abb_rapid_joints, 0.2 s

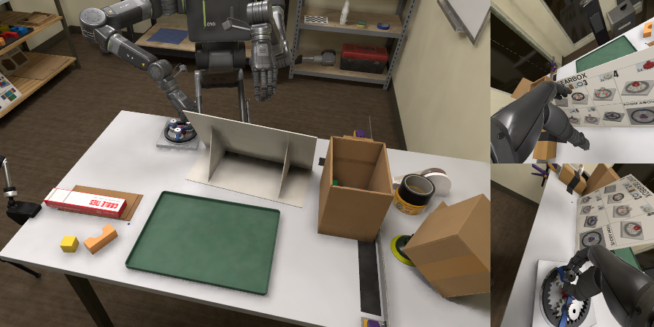R joints 90 54 -110 112 65 -34 20, 449 -156 65, 0 -1 -100, 66 75 -1, 27, tips 15 26 124, 23 68 125, 6 68 125, -10 41 60, -22 40 55. L joints 70 -1 -22 79 10 -107 23, 621 82 305, 0 0 -100, -100 0 0, 96, tips 15 12 123, 21 -106 124, 4 -106 125, -13 -107 122, -28 -104 102. Torso joints 258. Base. Camera 1589 -77 871, -73 10 -67, 11 99 2
T_ROB_R: MoveAbsJ [89.6,54.4,-109.9,112.4,65.0,-34.0,20.5], vmax, fine, tool0;
T_ROB_R: g_MoveTo 27.3;
T_ROB_R: Set_thumb [14.6,25.6,124.2];
T_ROB_R: Set_index [23.3,67.7,125.0];
T_ROB_R: Set_middle [6.2,68.1,125.4];
T_ROB_R: Set_ring [-9.8,40.8,60.0];
T_ROB_R: Set_little [-21.9,40.0,54.8];
T_ROB_L: MoveAbsJ [70.5,-1.0,-22.0,79.1,10.3,-106.8,22.9], vmax, fine, tool0;
T_ROB_L: g_MoveTo 96.0;
T_ROB_L: Set_thumb [15.0,12.0,123.1];
T_ROB_L: Set_index [21.1,-105.7,124.2];
T_ROB_L: Set_middle [4.0,-106.2,125.3];
T_ROB_L: Set_ring [-12.5,-106.9,121.5];
T_ROB_L: Set_little [-28.1,-104.4,102.2];
Set_torso [258.0];
Set_base [0.0,0.0,0.0];

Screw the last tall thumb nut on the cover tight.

T_ROB_R: MoveAbsJ [92.4,52.4,-113.6,105.9,92.2,-30.6,-15.8], vmax, fine, tool0;
T_ROB_R: Set_thumb [14.3,26.2,124.2];
T_ROB_R: Set_index [23.3,67.8,124.9];
T_ROB_R: Set_middle [6.2,67.5,125.3];
T_ROB_R: Set_ring [-9.8,41.4,64.1];
T_ROB_R: Set_little [-20.8,38.8,58.9];
T_ROB_L: MoveAbsJ [69.9,-0.9,-22.1,79.2,10.3,-106.5,23.0], vmax, fine, tool0;
Set_torso [261.4];
Set_base [-0.1,0.0,0.0];
